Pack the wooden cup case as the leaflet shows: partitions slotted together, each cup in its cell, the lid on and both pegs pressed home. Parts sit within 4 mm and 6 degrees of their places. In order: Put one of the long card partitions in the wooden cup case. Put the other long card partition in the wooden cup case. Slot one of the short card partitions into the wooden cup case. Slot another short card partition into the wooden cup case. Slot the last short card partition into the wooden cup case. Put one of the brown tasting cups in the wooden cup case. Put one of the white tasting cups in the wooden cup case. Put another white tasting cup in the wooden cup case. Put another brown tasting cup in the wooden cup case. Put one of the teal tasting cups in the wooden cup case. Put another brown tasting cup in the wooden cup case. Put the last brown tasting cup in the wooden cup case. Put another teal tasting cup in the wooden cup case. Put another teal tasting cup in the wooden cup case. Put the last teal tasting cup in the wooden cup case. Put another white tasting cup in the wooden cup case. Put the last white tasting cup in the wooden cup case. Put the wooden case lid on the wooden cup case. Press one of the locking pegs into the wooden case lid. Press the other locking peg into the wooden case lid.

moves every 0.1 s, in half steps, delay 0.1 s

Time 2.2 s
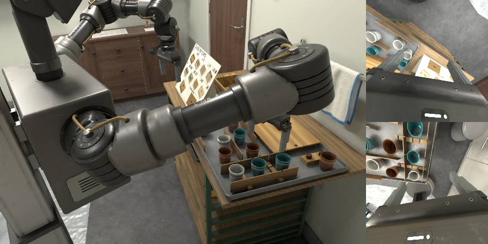C532 R552630414500600500560500420110e545553355 L474617521500600499441500581110e415542530

hold
R500496500 L500496500
R500486500e500486500 L500486500e500486500
R500472500e500470500 L500472500e500472500
R498458499e500460500 L498458499e500460500
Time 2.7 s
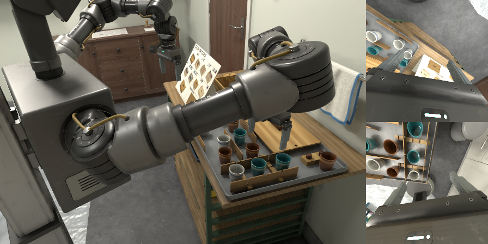C532 R553628414500600500560500420110e545552355 L474615521500600499441500581110e415541529

R498448499e498454499 L498450499e498454499
R500450500e500454500 L498450499e498454499
R500454500e500456500 L500454500e500456500
R500456500e500456500 L500456500e500456500
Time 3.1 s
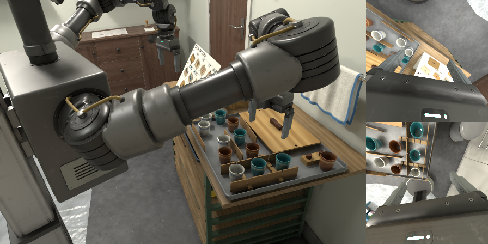C532 R552618414500600500560500420110e545542355 L474605521500600499441500581110e414532529

R500458500e500456500 L500458500e500456500
R500456500e500456500 L500456500e500456500
R500456500e500456500 L500454500e500456500
R500458500e500458500 L500456500e500458500
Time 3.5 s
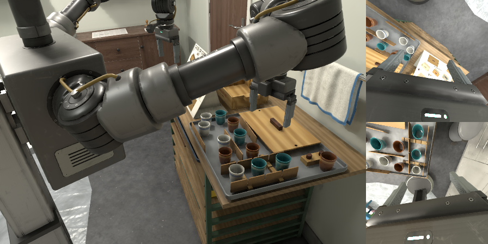C532 R552608414500600500560500420110e545533355 L474595521500600499441500581110e414522529

R500458500e500458500 L500458500e500458500
R500460500e500460500 L500462500e500460500
R500464500e500462500 L500464500e500462500
R498474499e503468500 L500474500e500468503
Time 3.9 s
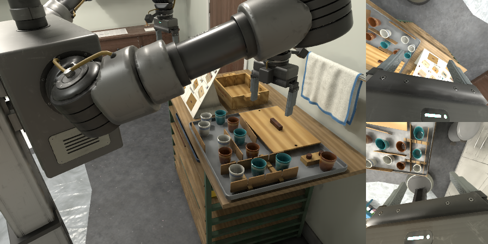C532 R553598414500600500560500420110e545522355 L474585521500600499441500581110e414511529

R498486499 L498488499
R500496500
hold
hold
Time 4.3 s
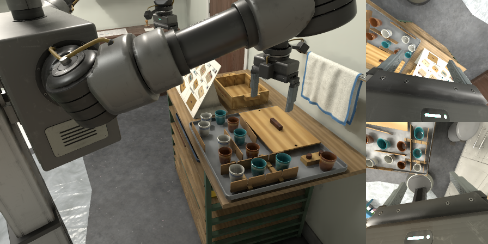C532 R552597414500600500560500420110e545520355 L474584521500600499441500581110e414509530

L500498500
hold
B500500505
B500500514
B500500527
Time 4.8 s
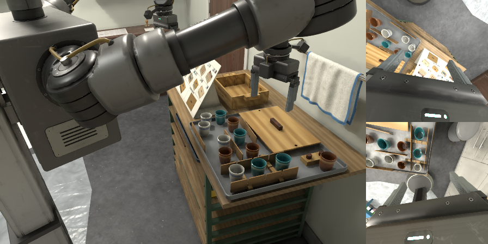C532 R552597415500600500560500420110e545519356 L474584521500600499440500580110e414509530

R496500505 L496500505 B500500538
B500500549
R496498505 L495500503 B500500558
B500500565
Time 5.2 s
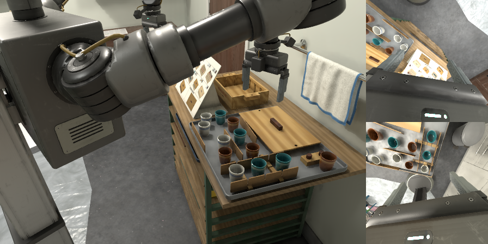C532 R549597431500600500568500427110e548520372 L459584528500600499432500573110e398509530

R499498501 L497498500 B500500570
B500500575
B500500577
B500500577
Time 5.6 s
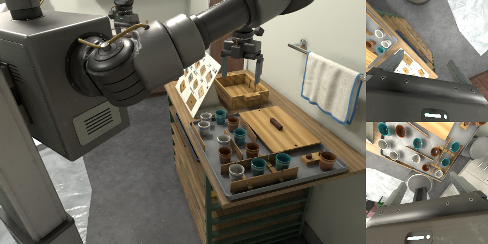C532 R536597461500600500582500443110e548519403 L428584537500600499418500557110e368509526

B500500574
B500500571
B500500565
B500500558
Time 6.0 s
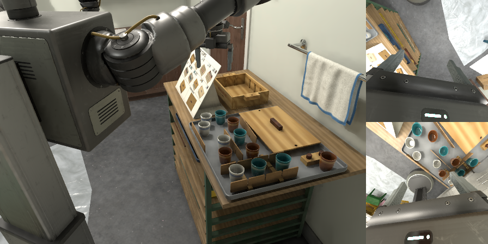C532 R516597490500600499593500463110e541519436 L393584539500600499407501537110e338509515

B500500549
R501500498 L502500499 B500500538
R503500497 L504500499 B500500527
B500500515
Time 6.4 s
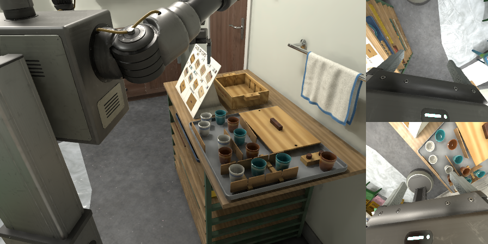C532 R499597506500600499598500478110e532519457 L370584536501600499403501522110e319509503

R505500497 L506498499 B501500506
B507500501
B517500500
B527500499
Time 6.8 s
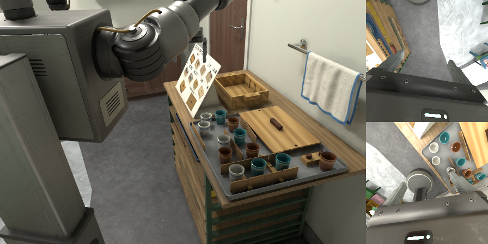C532 R496596509500600500598500481110e531520461 L367583535500600500402500520110e317509502

B536500499
B544500500
B551500500
B557500500
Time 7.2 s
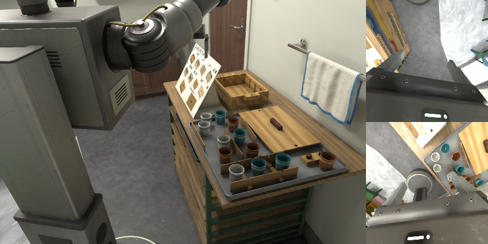C532 R500596527500600500598500481110e535520482 L370584554500600500402500520110e321509523

B560500500
B563500501
B565500501
B564500501
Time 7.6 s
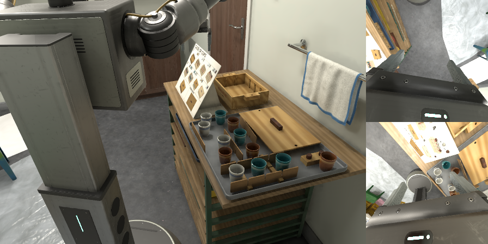C532 R504596550500600500598500481110e539519502 L375584576500600500402500520110e325509543

B560500501
B558500500
B551500500
B545500500
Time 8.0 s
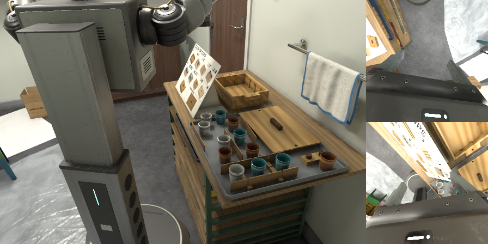C532 R510597580500600499598500481110e545519534 L380584606500600499402500519110e331509574

B538500501
B529500501
B519500500
B509500500
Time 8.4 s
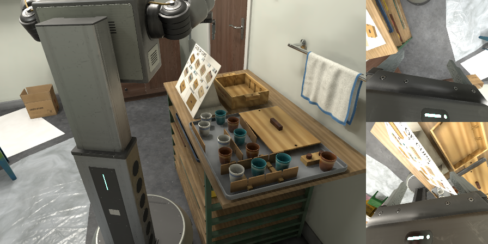C532 R513597595500600499598500481110e547519546 L383584620500600499402500519110e333509586

B502500495
B499500483
B499500467
R506502501 L506500501 B500500452
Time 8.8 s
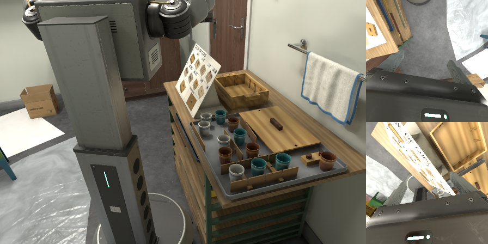C532 R516596593500600500598500478110e551519541 L387584623501600500403501523110e339509592

R509504502 B500500442
L509500502 B500500434
R502500495 B500500430
B500500430
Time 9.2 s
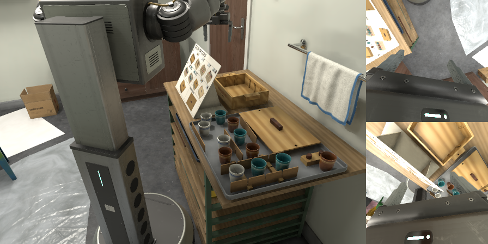C532 R534597577500600499593500463110e559520522 L412584627500600499407500537110e356509602

B500500434
B500500440
B500500451
B500500463
